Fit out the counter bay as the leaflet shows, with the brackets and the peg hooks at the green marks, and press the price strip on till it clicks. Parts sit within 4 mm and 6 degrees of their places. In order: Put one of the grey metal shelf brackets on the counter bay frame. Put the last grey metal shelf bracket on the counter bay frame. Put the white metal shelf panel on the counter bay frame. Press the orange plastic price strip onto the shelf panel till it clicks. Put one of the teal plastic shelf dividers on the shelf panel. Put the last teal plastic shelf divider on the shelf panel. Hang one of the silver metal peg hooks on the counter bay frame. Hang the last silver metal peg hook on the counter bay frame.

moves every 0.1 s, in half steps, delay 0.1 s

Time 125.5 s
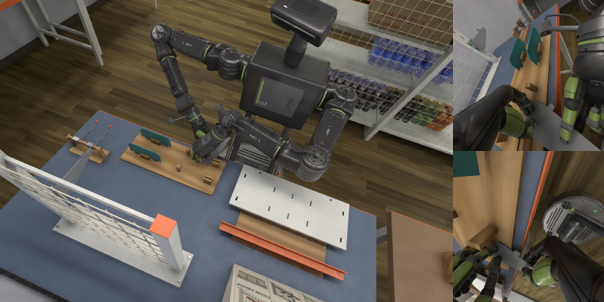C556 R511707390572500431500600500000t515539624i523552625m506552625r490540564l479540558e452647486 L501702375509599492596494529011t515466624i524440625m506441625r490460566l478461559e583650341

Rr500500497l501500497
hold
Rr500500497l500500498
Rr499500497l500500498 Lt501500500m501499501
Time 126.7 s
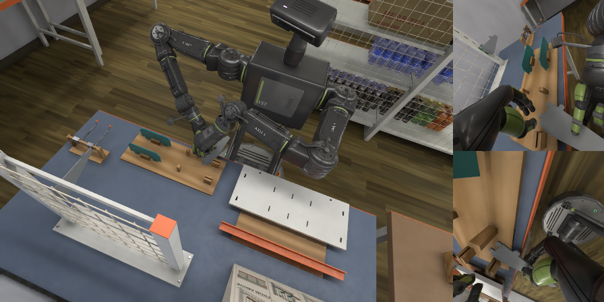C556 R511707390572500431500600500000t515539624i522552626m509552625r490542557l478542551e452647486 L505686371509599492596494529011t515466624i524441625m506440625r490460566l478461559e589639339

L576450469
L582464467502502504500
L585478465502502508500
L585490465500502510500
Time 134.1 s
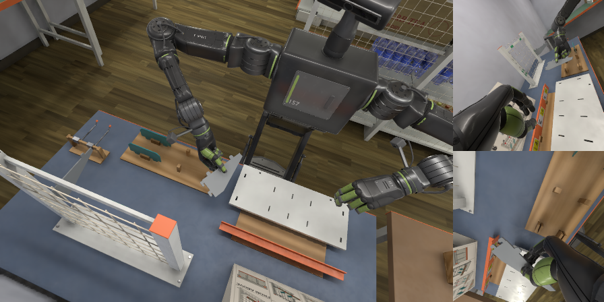C556 R516672343574531440474595518000t516539624i525552626m509551626r490543556l478542551e460616435 L600648312473596495594528519011t515466624i524441625m506440625r490460566l478461559e708617339

R488488478516492522500
R488488478516492522500e497480440
R488488476516494522500e499476438
R488488476516494524500
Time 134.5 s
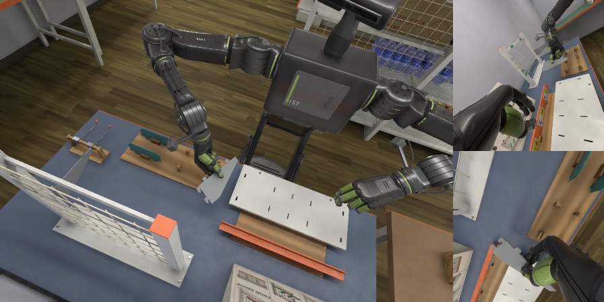C556 R513671338571548448460588525000t516539624i525552626m509551626r490543556l478542551e459614425 L600648312473596495594528519011t515466624i524441625m506440625r490460566l478461559e708617339

R490488478516494524500
R492486480514494522500
R492488480516492522500
R492490480516492522500
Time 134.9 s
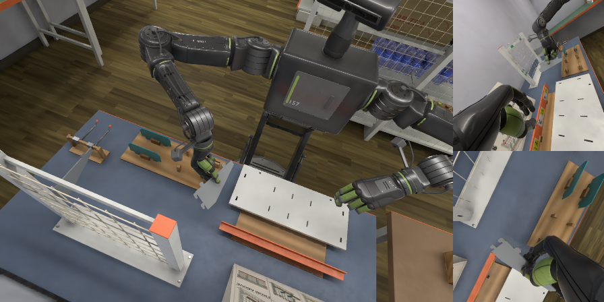C556 R510669333562567459442574534000t516539624i525552626m509551626r490543556l478542551e461608408 L600648312473596495594528519011t515466624i524441625m506440625r490460566l478461559e708617339

R492490480516492522500
R490490480516494522500
R490490480514494522500
R490492480514494522500
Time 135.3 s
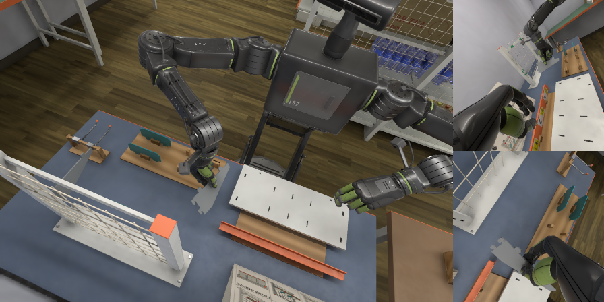C556 R508668328551581472429559539000t516539624i525552626m509551626r490543556l478542551e464604396 L600648312473596495594528519011t515466624i524441625m506440625r490460566l478461559e708617339

R490492478516492522500
R492490478516492522500
R492488478516494522500e535476443
R492488478516494524500
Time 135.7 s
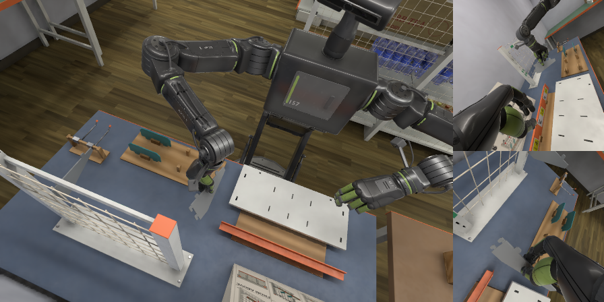C556 R505667324538591485418541540000t516539624i525552626m509551626r490543556l478542551e471599384 L600648312473596495594528519011t515466624i524441625m506440625r490460566l478461559e708617339

R490490478516492524500
R490492480514492522500
R492492480514494522500
R492492480514494522500
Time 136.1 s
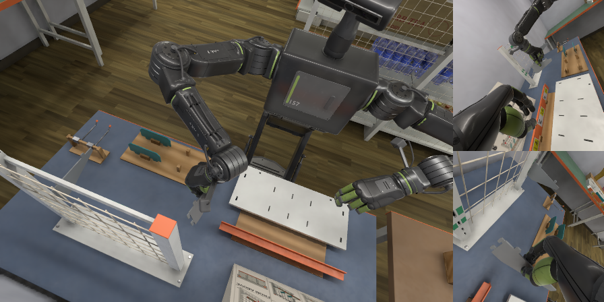C556 R503666320524597496411524539000t516539624i525552626m509551626r490543556l478542551e476597375 L600648312473596495594528519011t515466624i524441625m506440625r490460566l478461559e708617340

R492492482514494520500
R492492484514494518500e541484465
R494494488510496514500e538480471
R496496492506496510500e528486478
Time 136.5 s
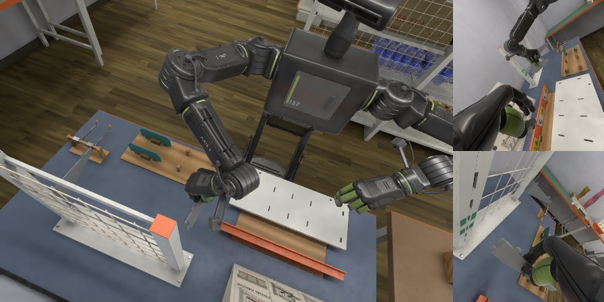C556 R501665316509599508407505537000t516539624i525552626m509551626r490543556l478542551e485595366 L600648312473596495594528519011t515466624i524441625m506440625r490460566l478461559e708617340

R496498498502498506500e514494488
hold
R498498502
hold
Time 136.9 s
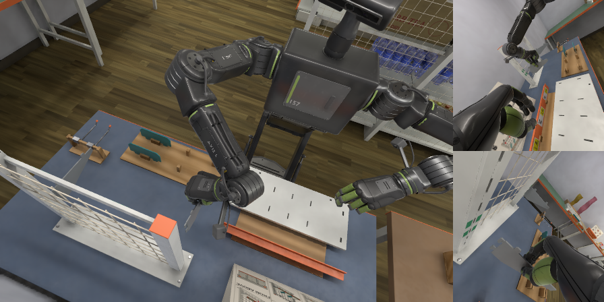C556 R500665314504599511407500536000t516539624i525552626m509551626r490543556l478542551e489593364 L600648312473596495594528519011t515466624i524441625m506440625r490460566l478461559e708617340

hold
hold
R498498504
R496498506
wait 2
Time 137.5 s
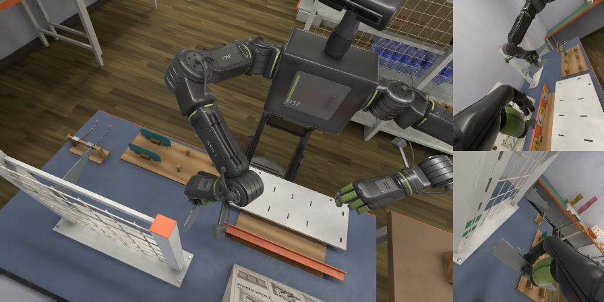C556 R500665314504599511407500536000t516539624i525552626m509551626r490543556l478542551e488593364 L600648312473596495594528519011t515466624i524441625m506440625r490460566l478461559e708617340

hold
R498496498500498500500
R494494492502498502500
R492494486502496504500
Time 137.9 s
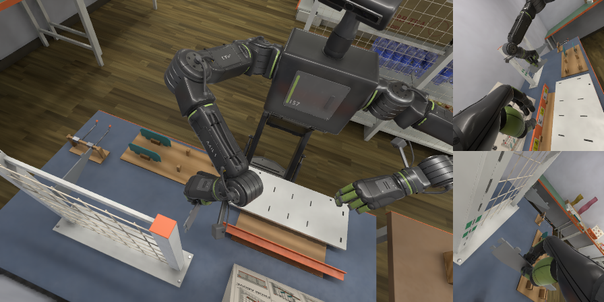C556 R499665314504599511406500535000t516539624i525552626m509551626r490543556l478542551e488593364 L600648312473596495594528519011t515466624i524441625m506440625r490460566l478461559e708617340

R490496480502494504500
R488496476502494504500
R486496474502494504500
R486498474500494504500
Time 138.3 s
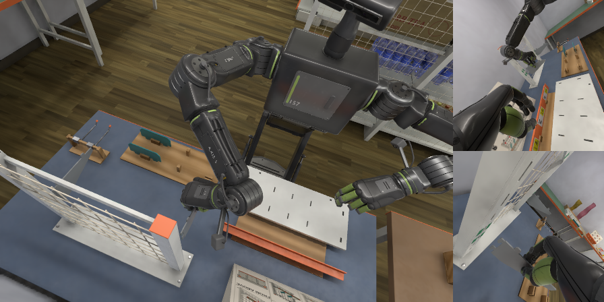C556 R496664308500599514405496531000t516539624i525552626m509551626r490543556l478542551e492594360 L600648312473596495594528519011t515466624i524441625m506440625r490460566l478461559e708617340

R486498478500494504500
R490496484500494504500
R494496490
R496496496
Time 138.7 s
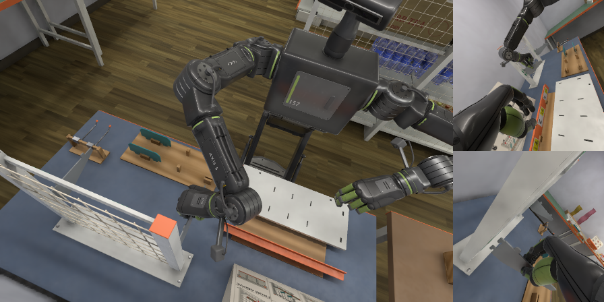C556 R494664304497599514404493527000t516539624i525552626m509551626r490543556l478542551e494595359 L600648312473596495594528519011t515466624i524441625m506440625r490460566l478461559e708617340

hold
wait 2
R498496500
R496496496
R496498496
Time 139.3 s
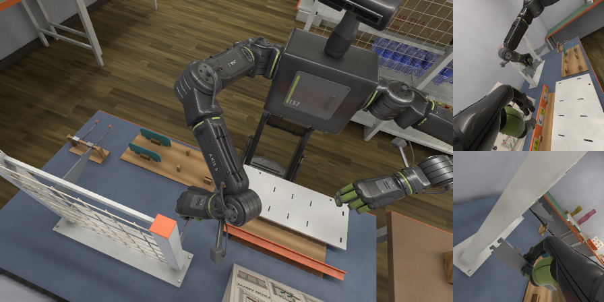C556 R494664303497599514404493527000t516539624i525552626m509551626r490543556l478542551e495596358 L600648312473596495594528519011t515466624i524441625m506440625r490460566l478461559e708617340

R498498496
R498496496
R498496496500500500500
R498496504
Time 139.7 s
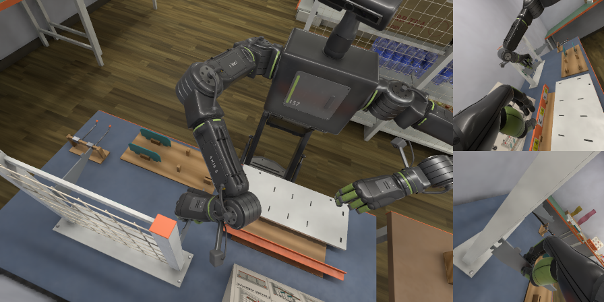C556 R494664302497599515404493527000t516539624i525552626m509551626r490543556l478542551e496596357 L600648312473596495594528519011t515466624i524441625m506440625r490460566l478461559e708617340

hold
hold
hold
hold
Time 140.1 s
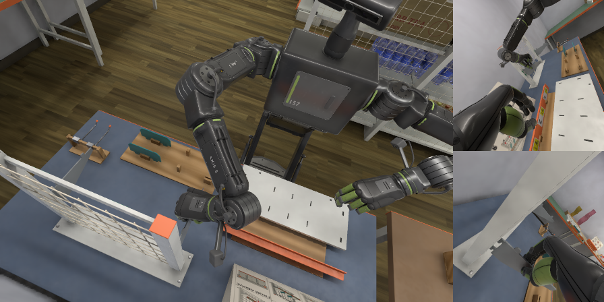C556 R494664302497599515404493527000t516539624i525552626m509551626r490543556l478542551e496596357 L600648312473596495594528519011t515466624i524441625m506440625r490460566l478461559e708617340

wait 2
R500496500
hold
R498498500
R498498498t503523490
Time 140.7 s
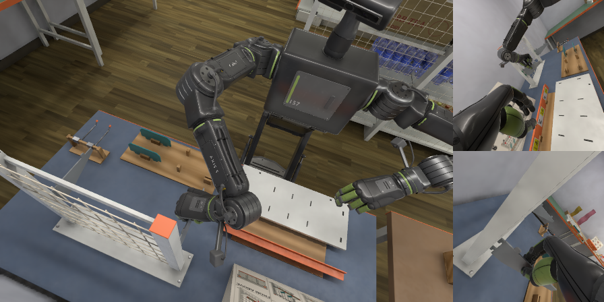C556 R494664302497599515404493527000t516539624i525552626m509551626r490543556l478542551e496596357 L600648312473596495594528519011t515466624i524441625m506440625r490460566l478461559e708617340

hold
R498498502
R498496502
hold
